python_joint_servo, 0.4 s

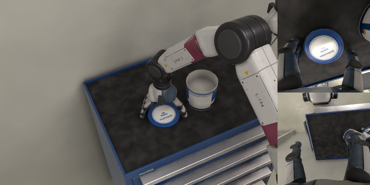R joints 155 -3 46 85 -19 -73 -41, 460 26 245, 0 0 -100, 0 100 0, 126, tips 0 -75 145, 23 74 147, 0 74 147, -23 74 147. L joints 135 1 -21 92 21 -44 25, 550 370 19, 0 0 -100, -56 -83 0, 126, tips 0 76 145, 23 -74 147, 0 -74 147, -23 -74 147. Torso joints 230. Camera -146 671 982, 64 -20 -75, -39 -92 -9
right.servo_j([2.704, -0.052, 0.802, 1.488, -0.331, -1.276, -0.721])
right.gripper.move(0.126)
right.move_thumb(0.000, -0.075, 0.145)
right.move_index(0.023, 0.074, 0.147)
right.move_middle(0.000, 0.074, 0.147)
right.move_ring(-0.023, 0.074, 0.147)
left.servo_j([2.364, 0.015, -0.361, 1.607, 0.367, -0.767, 0.442])
left.gripper.move(0.126)
left.move_thumb(0.000, 0.076, 0.145)
left.move_index(0.023, -0.074, 0.147)
left.move_middle(0.000, -0.074, 0.147)
left.move_ring(-0.023, -0.074, 0.147)
torso.move(0.230)

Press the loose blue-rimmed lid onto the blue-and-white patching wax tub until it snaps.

right.servo_j([2.703, -0.053, 0.802, 1.487, -0.331, -1.277, -0.721])
left.servo_j([2.357, 0.018, -0.359, 1.606, 0.368, -0.761, 0.441])
